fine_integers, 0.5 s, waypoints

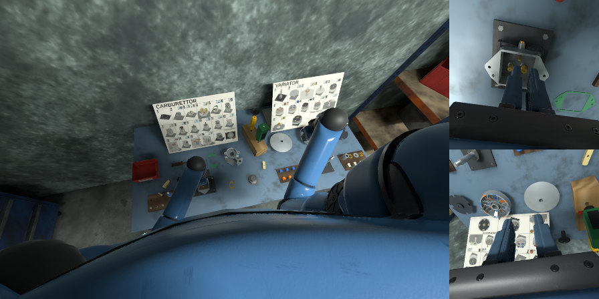R 406 -448 288, 27 -20 -94, 2 98 -20, 30. L 375 48 58, 0 1 -100, 100 1 0, 12. Base. Camera 93 -13 931, 45 -9 -89, -20 -98 0
40644,-44837,28757,-107,28530,-2901,2995,37462,4794,5837,-22077,-22304,-72,1228,0,0,0

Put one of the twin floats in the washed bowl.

40624,-44818,28774,-106,28529,-2900,2995,38819,11371,8721,-19311,-24775,-53,3027,5,-9,0
